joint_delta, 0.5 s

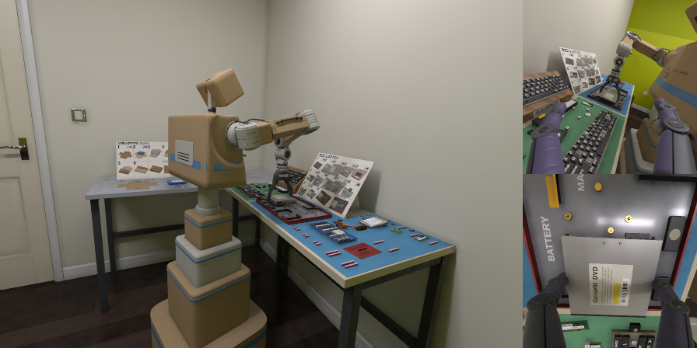R joints 107 15 -118 109 -63 7 17, 352 -151 40, 0 0 -100, -96 26 0, 119, tips 0 -68 147, 0 68 147. L joints 41 64 -24 81 -81 62 129, 369 296 236, 5 -100 -7, -95 -7 30, 126, tips 0 75 146, 0 -74 147. Torso joints 456. Base. Camera -542 -1026 400, 64 74 -19, 76 -65 4

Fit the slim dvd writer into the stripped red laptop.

R488500495496508484490485t500538502i500443499
